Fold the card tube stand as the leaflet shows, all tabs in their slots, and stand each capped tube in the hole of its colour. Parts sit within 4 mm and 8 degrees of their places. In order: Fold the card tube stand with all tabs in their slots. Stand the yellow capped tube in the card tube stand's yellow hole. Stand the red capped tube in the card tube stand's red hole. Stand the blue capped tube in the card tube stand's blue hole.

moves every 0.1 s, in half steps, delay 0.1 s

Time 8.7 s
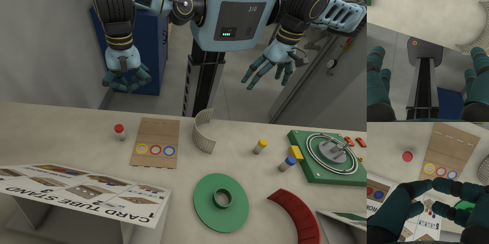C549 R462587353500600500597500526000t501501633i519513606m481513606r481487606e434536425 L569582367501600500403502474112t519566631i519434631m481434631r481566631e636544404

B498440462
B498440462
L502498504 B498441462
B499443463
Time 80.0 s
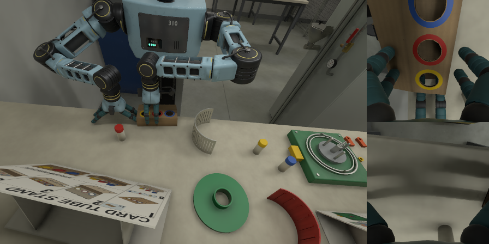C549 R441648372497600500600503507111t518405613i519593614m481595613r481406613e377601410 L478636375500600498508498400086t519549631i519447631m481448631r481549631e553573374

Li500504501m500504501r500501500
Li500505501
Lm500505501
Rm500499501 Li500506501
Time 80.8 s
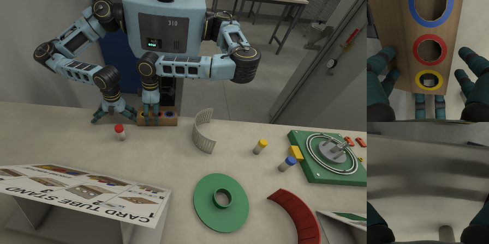C549 R441648372496600500600504507111t518405613i519595612m481596611r481406613e377601410 L478636375501600496508496400084t519548631i519449631m481449631r481549631e552572373

Rm500497502 L504500498503498500500t500479499i500532497m500532497r500470497
Ri500499501 L504506498493500499500t500506500i500495500m500495500r500507500
Rm500496503 L503510503484500500500t500512500i500486500m500486500r500512499
L503512503484500500500t500515499i500481499m500481499r500516498
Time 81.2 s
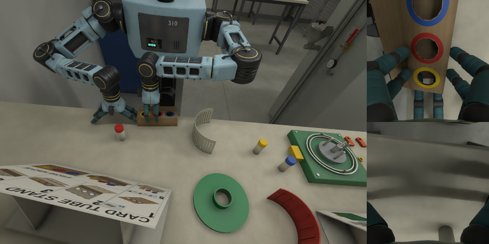C549 R441648372497600499600503507111t518405613i519595612m481595612r481406613e377601410 L478636374500600498508498400057t519539631i519466631m481466631r481537632e553572374

Ri500498501 L503512503t500506500i500483499m500484499r500508499
L502508501493500499500t500500499i500489499m500489499r500502500
Rm500497502 Lt500498500m500493499
Lt500498500m500497500
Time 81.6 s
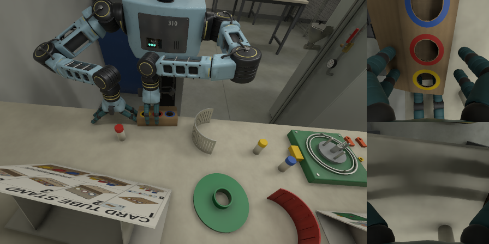C549 R441648372497600499600503507111t518405613i519594613m481594613r481406613e376601410 L478637374501600493509493401084t519548631i519448630m481448630r481548631e553572374

L503504503i500499500m500499500r500499500
Lt500507500i500493500m500494500r500506500
Ri500500499 L502504507497500500500t500507500
Ri500501499m500499501 L501506511496500499500m500494500
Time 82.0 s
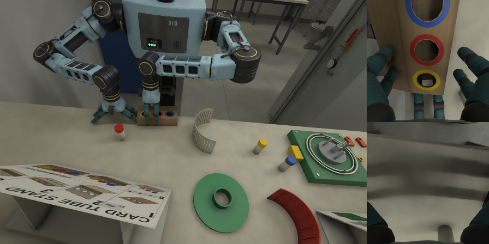C549 R441648372497600499600503507111t518405613i519593614m481594613r481406613e376601410 L478637375501600492509492401090t519550631i519444630m481444630r481550631e552572373

L500506516493500499500m500497500
L500506518493500499500i500500501m500500501
Ri500501499 L500506518492500501500i500501501
L502506517493500499500i500503501m500503501
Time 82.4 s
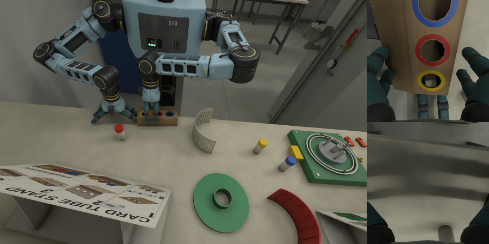C549 R441648372497600499600503507111t518405613i519594613m481595612r481406613e376601410 L478637376501599490508490401098t519554631i519440630m481440630r481553631e552572373

L501504511i500504501m500503501
Li500504500m500504500
Li500504500m500504500
hold
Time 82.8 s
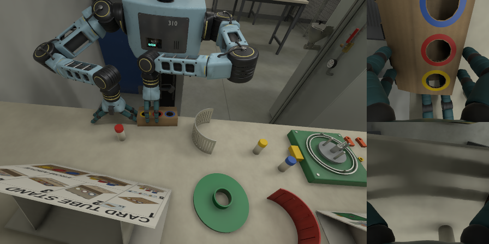C549 R441648372496600499600504507111t518405613i519595612m481595612r481406613e377601410 L478638378501599487508487401094t519554631i519443631m481444631r481553631e551572373

Li500503500m500503500
Rm500497502 Li500503500
Ri500499500m500497503 L503500500502500501500i500504501m500503501
Rm500497503 L503498497507500501500
L502496494510500501500m500504501
L502494491512500502500
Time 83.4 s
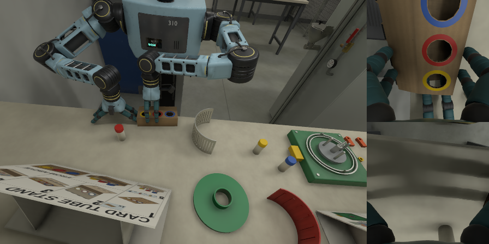C549 R441648372497600500600503507111t518405613i519594613m481595612r481406613e377601410 L478638378501599489508489401093t519554631i519445631m481445631r481554631e551572373

Ri500501499m500497502 L503496490
L503498490
L502500491496500499500i500503500
Ri500501499m500497502 L501504493488500498500
